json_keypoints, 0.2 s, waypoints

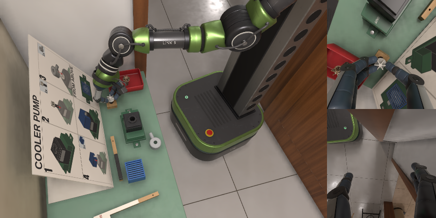R 453 -357 714, 0 0 -100, 100 0 0, 126, tips 0 -75 146, 12 74 147, -12 74 147. L 663 42 829, 0 0 -100, 95 31 0, 16, tips 0 17 144, 12 -17 147, -12 -16 146. Camera 780 554 1624, -29 -42 -86, -89 45 8
{"right": {"points": [452.9, -357.3, 833.7, 379.6, -357.2, 713.8, 525.7, -357.1, 713.5], "thumb": [0.0, -74.8, 145.6], "index": [11.5, 73.6, 146.7], "middle": [-11.5, 73.6, 146.7]}, "left": {"points": [662.9, 42.4, 949.4, 680.5, 48.1, 829.5, 646.0, 36.9, 829.4], "thumb": [0.0, 16.7, 144.4], "index": [11.5, -17.5, 146.7], "middle": [-11.5, -16.0, 146.3]}}

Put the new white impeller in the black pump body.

{"right": {"points": [452.6, -357.1, 833.7, 379.5, -357.1, 713.8, 525.6, -357.0, 713.7]}, "left": {"points": [662.8, 42.3, 949.5, 673.6, 45.8, 829.5, 652.9, 39.1, 829.4], "thumb": [0.0, 4.9, 139.8], "index": [11.5, -6.1, 142.6], "middle": [-11.5, -6.2, 142.9]}}
